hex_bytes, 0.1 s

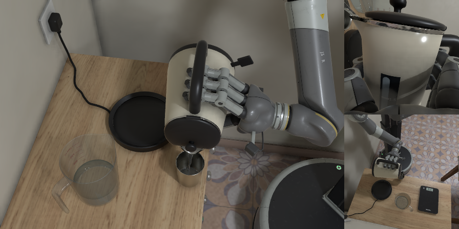R 44 706 530, -99 -6 16, 5 -100 -6, 127, tips 0 -87 173, 30 62 178, 0 63 178, -30 64 179. Camera 886, 0 82 58, 100 0 0

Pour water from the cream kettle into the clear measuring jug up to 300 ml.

81080B8007F38007E1434800800800800800800800800800800800800
